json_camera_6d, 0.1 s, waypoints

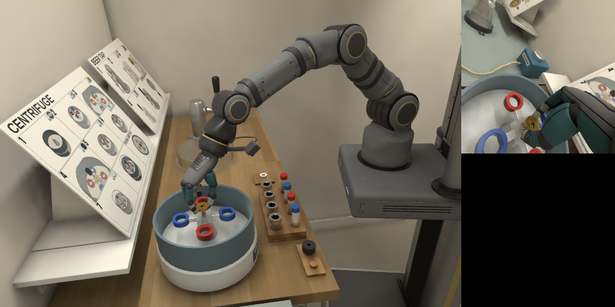R -61 110 698, 8 88 47, -80 34 -49, 14, tips 13 19 104, 13 55 106, 6 37 57. Base. Camera 563, -9 -88 -47
{"arm": {"position": [-0.061, 0.110, 0.698], "rotation": [0.592, 0.336, -0.733, -0.802, 0.340, -0.492], "gripper": 0.014, "thumb": [0.013, 0.019, 0.104], "index": [0.013, 0.055, 0.106], "middle": [0.006, 0.037, 0.057]}, "base": [0.000, 0.000, 0.000]}

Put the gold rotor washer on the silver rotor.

{"arm": {"position": [-0.061, 0.113, 0.699], "rotation": [0.592, 0.336, -0.732, -0.802, 0.339, -0.492], "gripper": 0.000, "thumb": [0.014, 0.024, 0.104], "index": [0.014, 0.050, 0.104], "middle": [0.005, 0.037, 0.057]}, "base": [0.000, 0.000, 0.000]}
